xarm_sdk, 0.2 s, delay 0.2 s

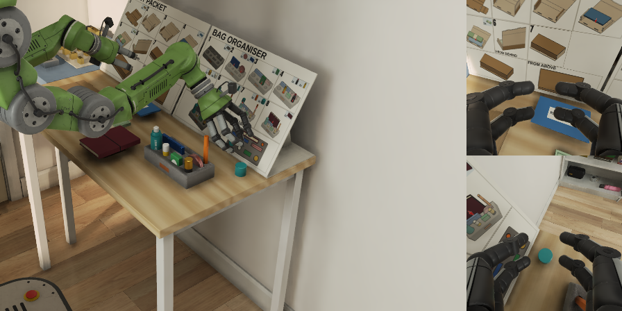R 651 -205 101, 35 -61 -71, -86 -51 1, 41, tips 18 -28 147, 18 29 147, -18 28 147, -18 -28 146. L 553 274 158, 76 31 -57, 38 -93 0, 24, tips 18 20 131, 18 -20 131, -18 -20 131, -18 20 131. Base. Camera -134 -1261 878, 50 69 -53, 83 -56 6
right.set_servo_cartesian([651.0, -204.8, 101.1, 179.3, -44.4, -59.1])
right.set_gripper_position(274)
right.move_thumb(18.4, -28.2, 146.6)
right.move_index(18.4, 28.5, 146.6)
right.move_middle(-18.4, 28.3, 146.7)
right.move_ring(-18.4, -28.1, 146.3)
left.set_servo_cartesian([553.3, 274.0, 158.1, -179.8, -55.3, 21.9])
left.set_gripper_position(159)
left.move_thumb(18.4, 20.0, 130.7)
left.move_index(18.4, -19.5, 130.7)
left.move_middle(-18.4, -19.8, 130.5)
left.move_ring(-18.4, 20.3, 130.9)
base.move(0.0, 0.0, 0.0)

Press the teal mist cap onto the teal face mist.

right.set_servo_cartesian([653.4, -208.6, 83.8, 179.9, -45.2, -66.4])
right.set_gripper_position(272)
right.move_thumb(18.4, -27.9, 146.5)
right.move_index(18.4, 27.9, 146.5)
right.move_middle(-18.4, 28.2, 146.6)
right.move_ring(-18.4, -27.5, 146.2)
left.set_servo_cartesian([553.2, 273.8, 158.0, -179.8, -55.3, 21.9])
left.move_thumb(18.4, 19.5, 130.7)
left.move_index(18.4, -19.7, 130.3)
left.move_middle(-18.4, -20.3, 130.1)
left.move_ring(-18.4, 20.2, 131.0)
base.move(0.1, -0.1, 0.0)
